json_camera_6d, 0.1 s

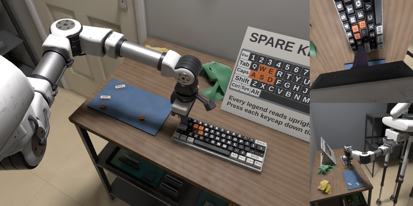R 100 55 882, 5 65 76, -44 69 -57, 0. Base. Camera 1571, -5 -66 -75
{"arm": {"position": [0.100, 0.055, 0.882], "rotation": [0.897, 0.306, -0.318, -0.439, 0.694, -0.571], "gripper": 0.000}, "base": [0.000, 0.000, 0.000]}

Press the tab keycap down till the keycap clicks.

{"arm": {"position": [0.100, 0.060, 0.887], "rotation": [0.897, 0.306, -0.318, -0.439, 0.693, -0.571], "gripper": 0.000}, "base": [0.000, 0.000, 0.000]}
